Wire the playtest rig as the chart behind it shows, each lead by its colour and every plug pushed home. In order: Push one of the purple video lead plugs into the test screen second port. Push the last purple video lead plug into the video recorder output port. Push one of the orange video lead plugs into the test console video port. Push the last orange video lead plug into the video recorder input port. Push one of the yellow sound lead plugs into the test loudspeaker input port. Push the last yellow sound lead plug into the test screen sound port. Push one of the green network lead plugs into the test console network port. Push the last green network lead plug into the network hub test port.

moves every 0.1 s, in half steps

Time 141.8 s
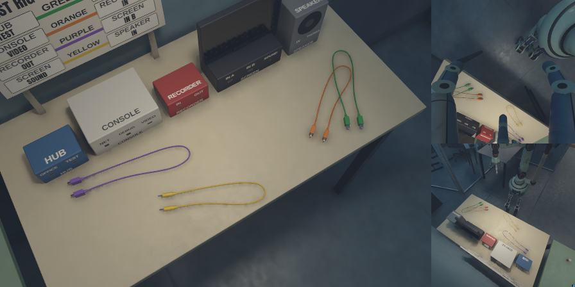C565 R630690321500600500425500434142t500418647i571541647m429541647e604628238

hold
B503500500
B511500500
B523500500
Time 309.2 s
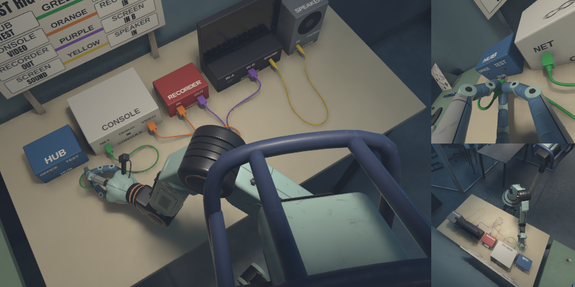C565 R406763354415526545538591519006t500486647i505503643m488507646e493665321

R452518520505492511500
R472512521
R487508514
R494504507
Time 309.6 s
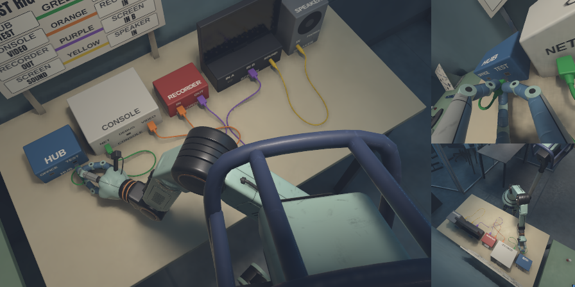C565 R400765357413523543534591521007t500486647i505503643m488507646e490671324

hold
R500500500
Ri493496495m514492492
hold
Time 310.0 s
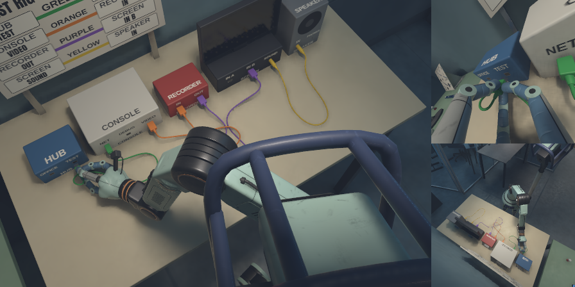C565 R400765357413523543534591521006t500486647i505503643m488507646e489672324

hold
R499502503503500501500t500510495i495497497m511492493
R498504505504500500500t500508497i498499499m508492495
R496502506504498498500
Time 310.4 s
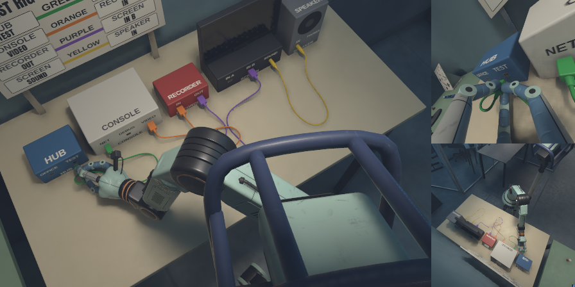C565 R400766357413522544534591523006t500486647i504503643m490509646e489673324

R496500506
R497500503502500499500i497498499m509492495
hold
R500500500
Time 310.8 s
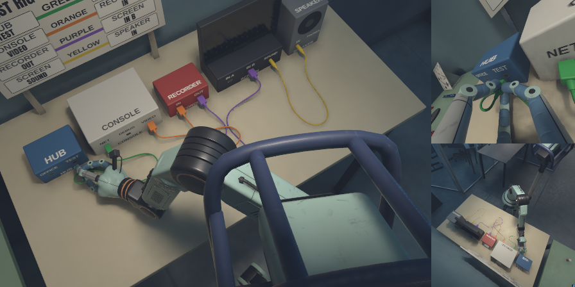C565 R399766358413522544535591524006t500486647i504503643m490509646e489673324

hold
hold
hold
R499498498499508503500t500511495i495497497m511490493
R499498498499516503500i494496497m512490493
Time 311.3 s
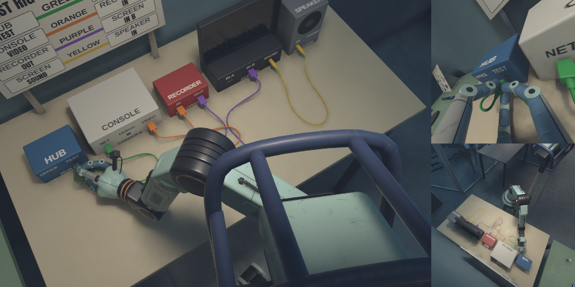C565 R399766358414521547535591522005t500486647i504503643m490509646e489673324

R497498497498514501500
R497500497500508500500
R500500500500504500500i494496496
hold
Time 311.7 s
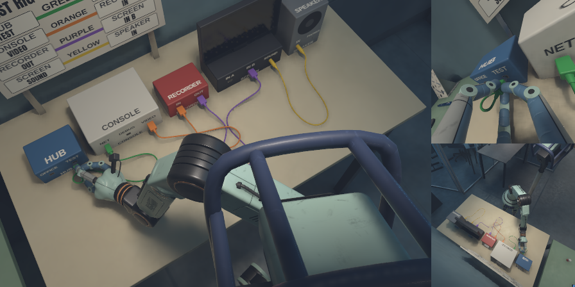C565 R399765358417521551536591520005t500486647i504502643m490509647e487673321

R500500500500502500500
R500500500
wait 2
R501500502
R502502504
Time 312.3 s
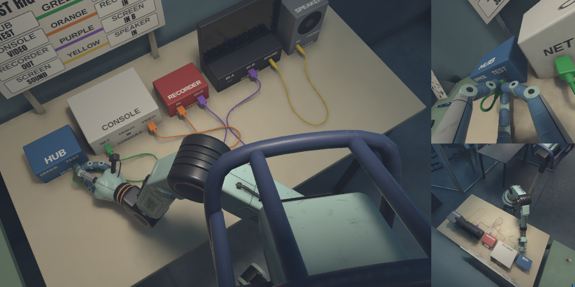C565 R399765358417521552536591520005t500486647i504502643m490509647e487673321

R502502504
R500502504
R498500505
R496500506
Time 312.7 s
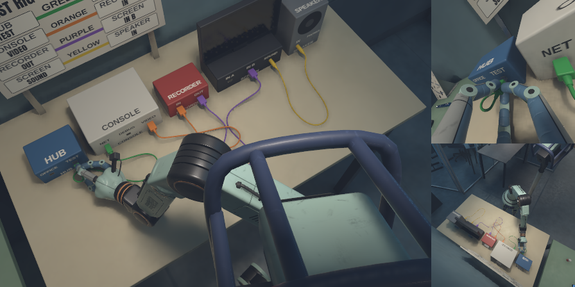C565 R399766359417521552536591520005t500486647i504502643m490509647e487674322

hold
Rt500512494i493496496m513489492
Rt500514493i492495494m515488490
Rt500512494i493496496m513489492
Rt500515492i490494493m516487489
R497502503498500505500t500514493i492495494m515488490
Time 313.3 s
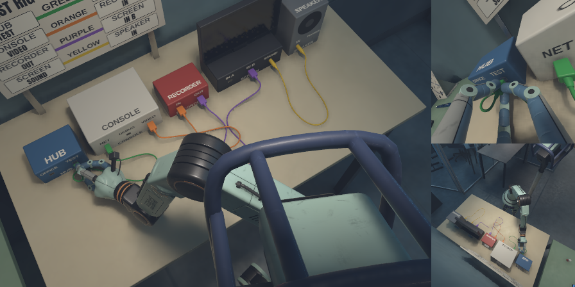C565 R399766359417521552536591520005t500486647i504502643m490509647e487674322

R496504506t500515492i490494493m517487489
R494504507501500497500t500516491i488493491m518486487
R492502508505500491500
R492502508502500495500i488493492
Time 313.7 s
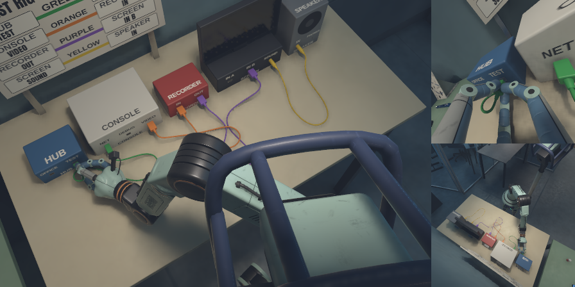C565 R398766360417521552537591521004t500487646i503502643m490509647e487675322

R493504509498500501500t500516492
R494504507499500503500
hold
hold
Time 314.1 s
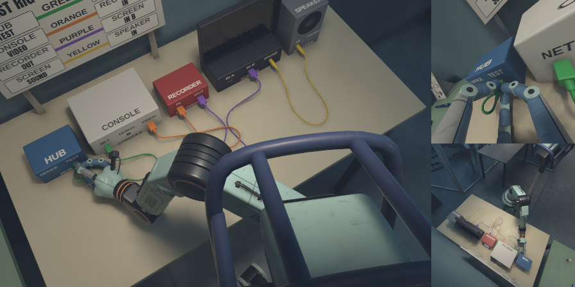C565 R398767361417521552536591521004t500487646i503502643m491510647e487675323

hold
R493502505500502500500t500518490i486491489m521484484
R492502506501506502500t500523487i481489484m526481479
R490502507501506502500t500523486i480488483m527480478
R488502507501506502500
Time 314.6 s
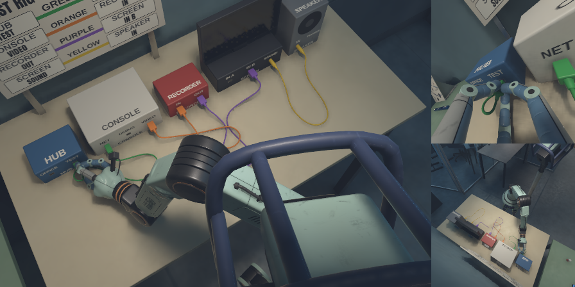C565 R398767361418520554535591520003t500488646i503502643m491510646e486676322

R488502512
R486502513
R486502513
R486502513
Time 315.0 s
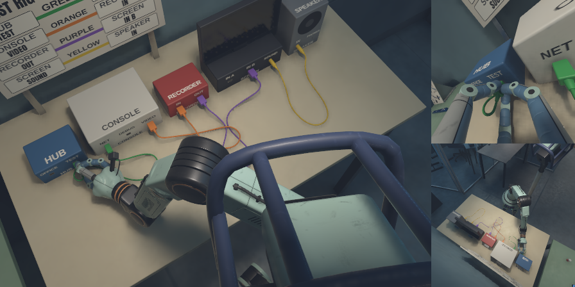C565 R398767361419519556535591520003t500489645i502503642m492511646e486677322

R486502513
hold
hold
hold
